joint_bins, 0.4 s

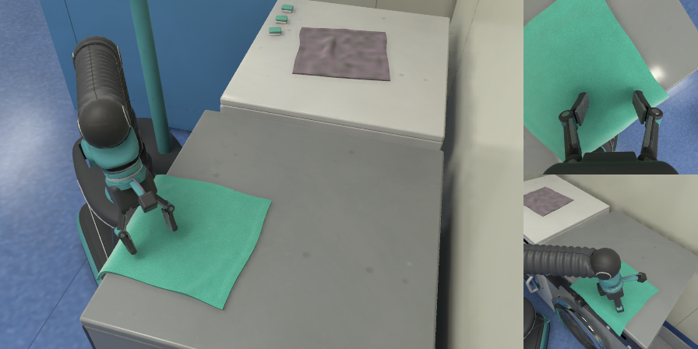R joints 11 18 63 8 83 -18, 657 -84 878, 29 8 -95, 14 -99 -4, 71. Torso joints 155. Camera 1274 -192 1610, -63 35 -70, 48 87 0

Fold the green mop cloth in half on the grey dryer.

142 95 170 166 121 152 162 128
